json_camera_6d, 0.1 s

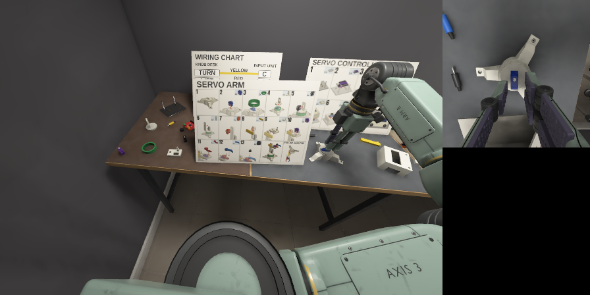R 418 -16 562, -1 67 74, -11 74 -67, 23. Base. Camera 482, 0 -67 -75
{"arm": {"position": [0.418, -0.016, 0.562], "rotation": [0.993, 0.089, -0.073, -0.115, 0.736, -0.667], "gripper": 0.023}, "base": [0.000, 0.000, 0.000]}

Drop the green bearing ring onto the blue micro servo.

{"arm": {"position": [0.416, -0.010, 0.533], "rotation": [0.996, 0.069, -0.055, -0.089, 0.738, -0.669], "gripper": 0.063}, "base": [0.000, 0.000, 0.000]}
